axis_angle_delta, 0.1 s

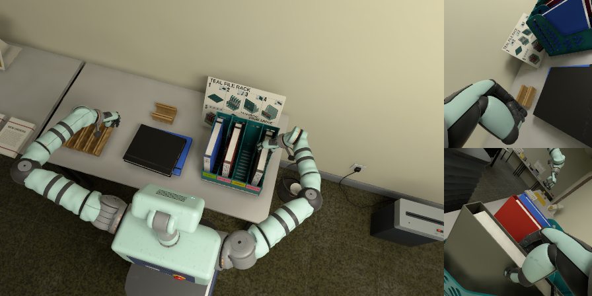R 541 -250 262, -1 3 -100, -7 100 3, 26, tips 12 23 104, 18 62 105, 2 61 106. L 442 437 313, 0 1 -100, -87 50 0, 0, tips 18 -37 67, 15 -40 104, 6 -37 62. Base. Camera -100 -156 1523, 43 8 -90, 28 -96 5

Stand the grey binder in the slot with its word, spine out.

right position: 0.0 0.0 -0.3; rotation: -0.05 -1.00 -0.02 0.5; gripper: 1.2; thumb: 0.0 2.4 -0.9; index: -0.1 -0.9 -0.2; middle: 0.1 -1.7 -0.7
left position: 0.0 0.0 0.0; thumb: -0.1 0.0 0.1; index: 0.0 0.0 0.1; middle: 0.0 0.0 0.0
base: 0.0 0.0 0.0
